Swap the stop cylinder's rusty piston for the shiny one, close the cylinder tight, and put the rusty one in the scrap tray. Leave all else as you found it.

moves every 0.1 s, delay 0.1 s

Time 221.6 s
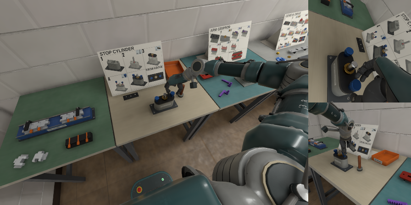C555 R525635364501600500402501520034t515522624i524571625m506571625r490540566l478539560e597554306 E480555

R498499498500447501500
R498499499500443500500e459507532
R499500499500442500500
R499500498500442499500
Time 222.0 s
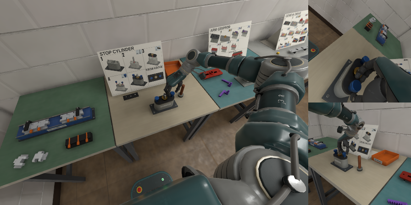C555 R524635364499600500408499460033t515522624i524571625m506570625r490540566l478539560e585558316 E480555

R499500496500442499500m500504501e453505527
R499499498500442499500e455500522
R500499499500442499500m500501500
R501499499500442499500e467496513
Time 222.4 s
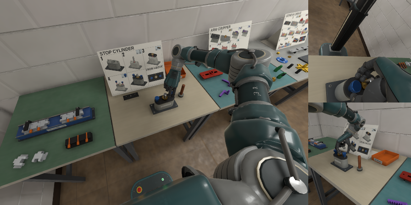C555 R524634364499600500466500406034t515522624i524571625m506571625r490540566l478539560e568559325 E480555

R501499499501442499500m500499500
R500501499501452499500
R499504499501466498500e487494504
R500505499501481498500e492496502
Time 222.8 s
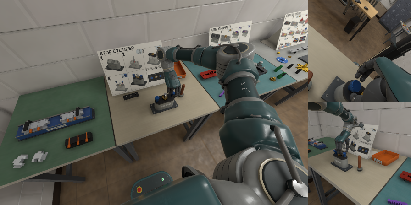C555 R524634364498600499549500413034t515522624i524571625m506571625r490540566l478539560e559557329 E480555

hold
hold
hold
hold
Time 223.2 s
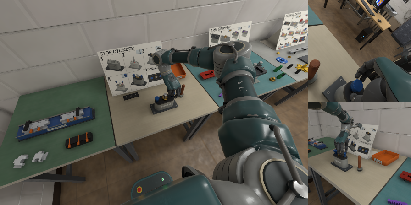C555 R524636364500600500563500422034t515522624i524571625m506571626r490540566l478539560e557556329 E480555

hold
Rt500501500i500499500m500498500
Rt500505500i500495500m500495500
Rm500495500
Rt500505500i500495500m500494500
Rt500505500i500495500m500494500
